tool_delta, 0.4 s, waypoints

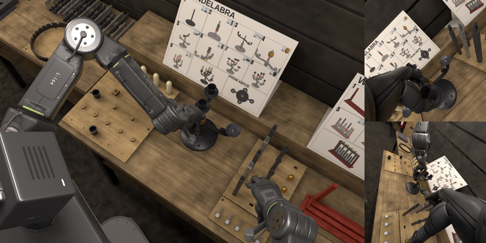R 190 866 220, 0 100 0, -18 0 98, 81, tips 13 -10 103, 18 89 104, 3 89 105, -11 90 102, -24 88 86. L 38 987 496, 0 100 -2, -62 -2 -79, 28, tips 12 -18 105, 20 -59 106, 5 -59 106, -9 -34 55, -18 -33 50. Base. Camera 1190, 1 89 46, 100 -1 0

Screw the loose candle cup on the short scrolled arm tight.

R500499500500500500500 L500500499502499515480t503476492i498513497m499512495r500500497l500500498 B500500500
